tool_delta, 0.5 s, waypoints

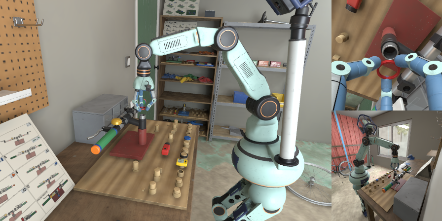R -90 321 925, 0 100 -1, -98 0 18, 29, tips 0 -18 145, 19 11 146, -23 13 146. Base. Camera 1410, 2 34 94, 100 -5 0

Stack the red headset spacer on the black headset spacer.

R500513503499499500485t500507497i482496492m521492490 B500500500
